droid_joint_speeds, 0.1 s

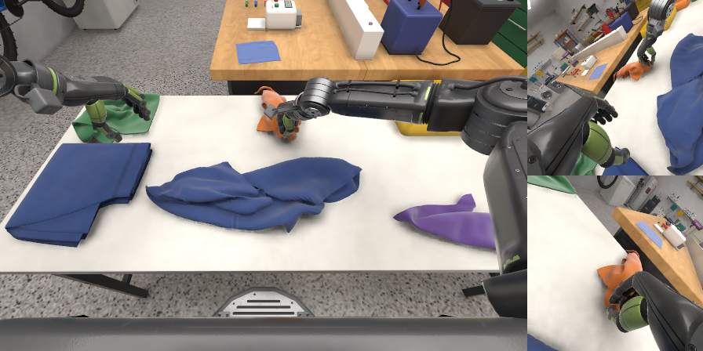R joints 90 26 -108 83 62 -45 54, 597 -65 49, 0 1 -100, 94 34 0, 6, tips 16 39 122, 20 59 124, 4 61 125, -13 58 121, -27 60 109. L joints 78 77 -67 113 92 -58 0, 468 295 198, 8 -6 -100, -82 57 -10, 60, tips 15 -9 124, 21 -84 125, 4 -84 125, -13 -85 122, -27 -86 110. Torso joints 381. Base. Head 0 55. Camera 95 2 539, 57 0 -82, 0 -100 0

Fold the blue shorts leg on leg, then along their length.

[0.08, -0.01, 0.03, 0.04, -0.04, -0.12, 0.08, 1.00, 0.000, 0.000, 0.000, 0.000, 0.000, 0.000, 0.000, 0.000, 0.000, 0.000, 0.000, 0.000, 0.000, 0.000, 0.000, 0.00, 0.00, 0.00, 0.00, 0.00, 0.00, 0.00, 0.37, 0.000, 0.000, 0.000, 0.000, 0.000, 0.000, 0.000, 0.000, 0.000, 0.000, 0.000, 0.000, 0.000, 0.000, 0.000, 0.000, 0.000, 0.000, 0.00, 0.00, 0.00]
